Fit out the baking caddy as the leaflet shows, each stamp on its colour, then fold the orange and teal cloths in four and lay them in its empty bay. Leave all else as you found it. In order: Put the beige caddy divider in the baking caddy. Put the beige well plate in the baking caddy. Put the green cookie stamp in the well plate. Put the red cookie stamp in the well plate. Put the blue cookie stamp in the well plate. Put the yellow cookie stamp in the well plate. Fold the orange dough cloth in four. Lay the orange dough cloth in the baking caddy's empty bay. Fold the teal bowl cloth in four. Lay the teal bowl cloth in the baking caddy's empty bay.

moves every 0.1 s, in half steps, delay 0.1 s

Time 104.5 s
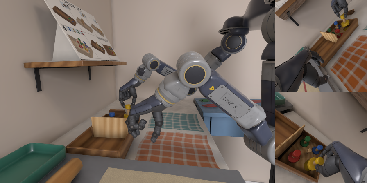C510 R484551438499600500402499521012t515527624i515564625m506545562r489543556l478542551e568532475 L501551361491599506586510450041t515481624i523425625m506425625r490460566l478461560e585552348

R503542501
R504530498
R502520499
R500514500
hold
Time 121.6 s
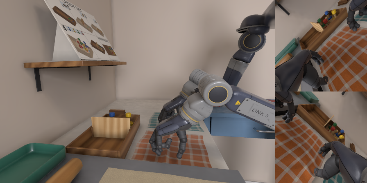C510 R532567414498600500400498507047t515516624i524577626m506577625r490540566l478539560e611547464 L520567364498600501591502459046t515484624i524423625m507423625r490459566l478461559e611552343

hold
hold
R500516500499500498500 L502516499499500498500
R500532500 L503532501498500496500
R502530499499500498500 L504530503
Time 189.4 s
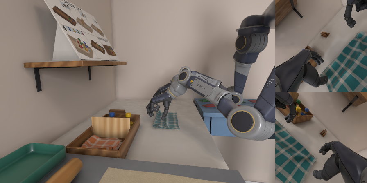C510 R538559497488599502401488501060t515509625i524584626m507584625r490540566l479539559e634547474 L521563443485599504584515448045t515483624i524423625m507423625r490459565l478461559e577543357

R568468558498492486500 L518498518499534498500
R567468556498494486500 L517498516497534499500
R556472546497496488500 L517498516496536497500
R543478535498496492500 L519500515498536496500
R525488519499496494500 L519500515498536496500
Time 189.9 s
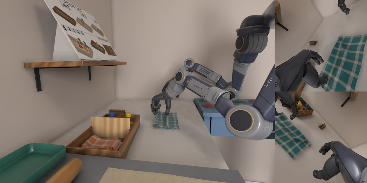C510 R554552511498600500400498495060t515509625i524584626m507584625r490540566l479539559e638541485 L526563449489599506563512423045t515483624i524423625m507423625r490459566l479461559e574541356

R511494508 L519500515496536497500
L517498516496536497500
L517498516498534496500
L517500516498534496500
L517500516496536497500e473478509
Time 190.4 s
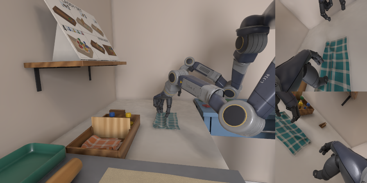C510 R555551513500600499400500494060t515509625i524584626m507584625r490540566l479539559e638541486 L530564454494600506533507406045t515483624i523423625m507423625r490459566l479461559e569538358

L518498518496536497500e472476511
L517498516496534497500e477478516
L519500517496534497500e478478519
R503498496 L519500517498536496500
L519498515498536496500
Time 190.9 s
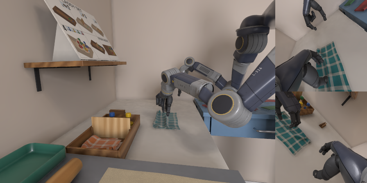C510 R555551513500600500400500494060t515509625i524584626m507584625r490540566l479539559e638541486 L535564459498600503500503400045t515483624i523423625m507423625r490459566l479461559e562531362

L516498515496532497500
L512498512498524496500
L510498506499516498500
L507498501500508500500
L502498499
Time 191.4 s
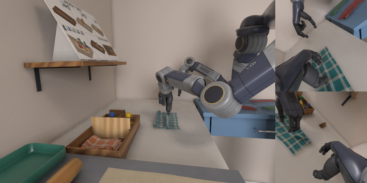C510 R555551513500600500400500494060t515509625i524584626m507584625r490540566l479539559e638541486 L538564462500600502479502402045t515483624i524423625m507423625r490459566l479461559e560527367

hold
hold
L494516501
L487532502500498500500
L487536500
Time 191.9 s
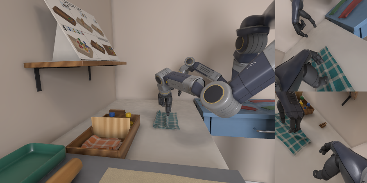C510 R555551512500600500400500494060t515509625i524584626m507584625r490540566l479539559e638541486 L536567463501600502480502402045t515483624i523423625m507423625r490459566l479461559e560527368

L489534501500498500500
L495526498
L499516498
hold
hold
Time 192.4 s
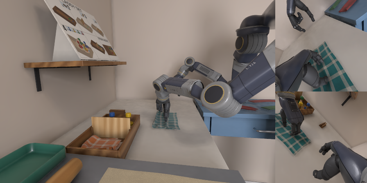C510 R555551512500600500400500494060t515509625i524584626m507584625r490540566l479539559e638541486 L535573463501600502481502402045t515484624i523423625m507423625r490459566l479461559e561527369

Lt500499501
hold
Lt499496500i500504500m500504500
L503504496t499495500m500505500
Li500504500m500505500
Lt500495500i500504500m500505500
Lt500495500i500504500m500505500
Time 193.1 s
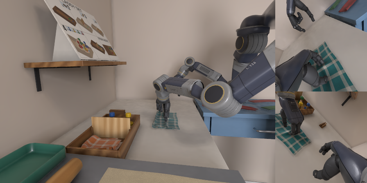C510 R555551512500600500400500494060t515509625i524584626m507584625r490540566l479539559e638541486 L535573463500600501481501402038t515481625i523427625m507428625r490459566l479461559e561527369

Lt500495500i500504500m500505500
Lt500494500i500504500m500505500
Lt500494500i500504500m500505500
Lt501494500i500504500m500505500
Lt501493500i500504501m500506500
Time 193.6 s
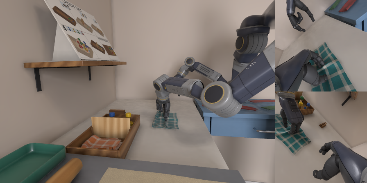C510 R555551512500600500400500494060t515509625i524584626m507584625r490540566l479539559e638541486 L535573463500600501481501402027t514477625i523434625m507436626r490459566l479461559e561527369

Lt501493499i500504500m500506499
Lt500492499i500505500m500506500
Li500506500m500505500
Lt500495500i500505500m500505500
Lt501495500i500506500m500506500
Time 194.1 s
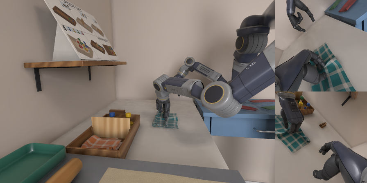C510 R555551512500600500400500494060t515509625i524584626m507584625r490540566l479539559e638541486 L535573463500600502481502402012t514470624i524441626m507444626r490459566l479461559e561527369

Lt501494500i500507500m500506500
Lt501493500i500506500m500506500
Lt501493499i500507498m500506499
Lt501495499i500505499m499503499
Lt501488497i499506498m499506497l500500499
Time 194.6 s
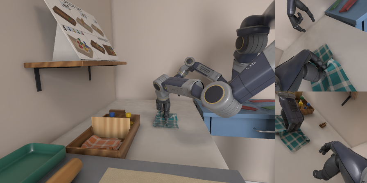C510 R555551512500600500400500494060t515509625i524584626m507584625r490540566l479539559e638541486 L535573464500600502481502402003t514467625i524448626m507450626r490459566l479461559e561527369

Lt502482494i498507497m498509495r500500497l500500497
Lt503478492i497509496m499510494
L502504495r500500497
L502496495r500500497l501499498
L502486495i497507497m497510495l501499498
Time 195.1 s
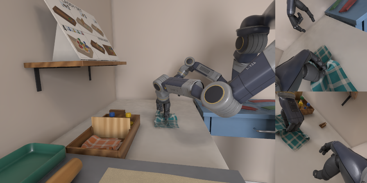C510 R555551513500600500400500494060t515509625i524584626m507584625r490540566l479539559e638541486 L535573463501600502481502402000t514463624i524452625m509450626r490459562l479461556e561528369

L501472497r500500497l501499498
L501462497r500500497l500500498
L501466497i498508497l500500498
L501474497r500499497l500500498
Ll500499498
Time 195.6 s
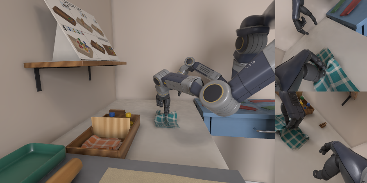C510 R555551512500600500400500494060t515509625i524584626m507584625r490540566l479539559e638541486 L535566463501600502481502402000t514463624i524452625m508450626r491459558l479460553e560526369

hold
L504498498r499499499
Ll500499499
Lr499498499
hold
L501494497
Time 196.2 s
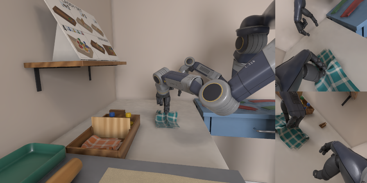C510 R555551512500600500400500494060t515509625i524584626m507584625r490540566l479539559e638541486 L535565463501600502481502402000t514463624i524452625m508450626r490457556l478458551e559526369

L501486497
L501476497
L501472497
L502476499
L502484499
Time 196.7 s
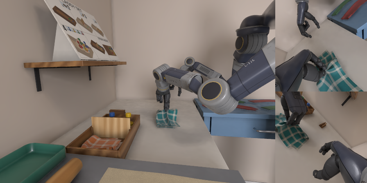C510 R555551512500600500400500494060t515509625i524584626m507584625r490540566l479539559e638541486 L535559463501600502481502402000t514463624i524452625m508450626r490457556l478458551e558524369

L502492499
L501496497
hold
hold
hold
L504504498
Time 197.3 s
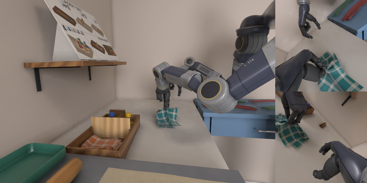C510 R555551512500600500400500494060t515509625i524584626m507584625r490540566l479539559e638541486 L535558463501600502481502402000t514463624i524452625m508450626r490457556l478458551e558524369

L504510498
L503520496
L503526496
L504528498
L504530498
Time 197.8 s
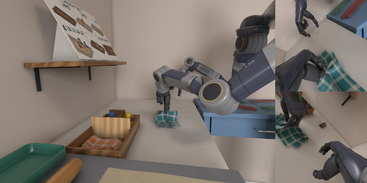C510 R555551512500600500400500494060t515509625i524584626m507584625r490540566l479539559e638541486 L535564463501600502481502402000t514463624i524452625m508450626r490457556l478458551e560526369

L504530498
L503528496
L503520496
L503512496
hold
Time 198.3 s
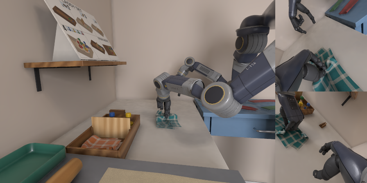C510 R555551512500600500400500494060t515509625i524584626m507584625r490540566l479539559e638541486 L536571463501600502481502402000t514463624i524452625m508450626r490457556l478458551e561528369

L501502497
hold
hold
R500500496t500504500i500497500m500496500 Li497507497
R499500494500502500500t500512500i500489500m500488500 Lt502489496i499500499m498503497r500501502l500501501
R497502488 L502496499t501504499i501487502m500489499r500502506l501502505
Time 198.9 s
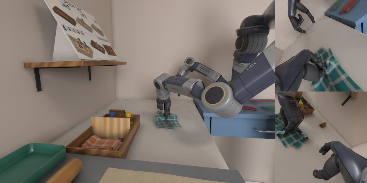C510 R555551512500600500400500495051t515513625i524580626m507579625r490540566l479539559e638541486 L535571463501600502481502402000t514463624i524452625m508450626r490457556l478458551e561528369

R495504485501502502500t500504499i500498499m500498499 Lt501514500i501480501m499482499r500501506l501502506
R494504483t501516497i499492499m499492498r500500498l500500498 L501494497t501517501i500479500m499480500r500502508l501502507
R497502484500502500500t500501500i500497500m500498500r500500499l500499500 L503490496i499486499
R497502484500502500500t501514497i499490498m500492498r500500498l500500499 L501476497t500505500e490490498
R494504483t499495501i501501500m500502501r500500501l500500501 L501464497500498500500i499498500m500499500l500500501
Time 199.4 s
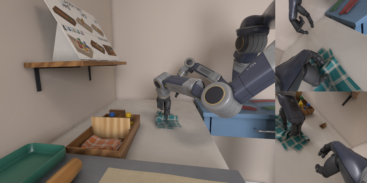C510 R553553508500600500400500497028t515526623i523570625m506570624r490540565l479539559e637543483 L536569463501600502481502402035t515478624i524428625m506428625r490460566l479461559e560527368

R494506483500502500500 L501462493500490500500
R494504483 L503470488500482500500
R497504484501502502500t500497501 L500482482500474500500
R497504484 L499492479500468500500
R494504483500502500500 L499498476500466500500
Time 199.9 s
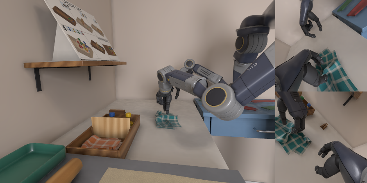C510 R552554504499600500400499498035t515522625i524572625m506572625r490540566l479539559e637544480 L535562460500600502500502400036t515479624i523428625m506428625r490460566l479461560e561530364

R494504483500504500500 L499498476500464500500
R495504485 L500498478501464502500
R495504485 L500498478501464502500
R494504483500502500500 L500498478500466500500
R496504482 L499498476500466500500
